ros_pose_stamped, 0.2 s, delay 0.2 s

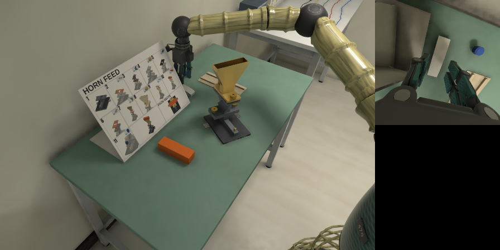R 780 -650 86, 0 1 -100, -42 -91 0, 46. Base. Camera 597 354 781, 11 -70 -70, -99 -17 1
pose: {position: {x: 0.7800, y: -0.6497, z: 0.0863}, orientation: {x: -0.976, y: 0.217, z: 0.003, w: 0.003}}
gripper: {position: 0.0459}
base: {forward: 0.0000, left: 0.0000, turn_left: 0.000}

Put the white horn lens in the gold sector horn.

pose: {position: {x: 0.7794, y: -0.6499, z: 0.0753}, orientation: {x: -0.976, y: 0.217, z: 0.000, w: 0.003}}
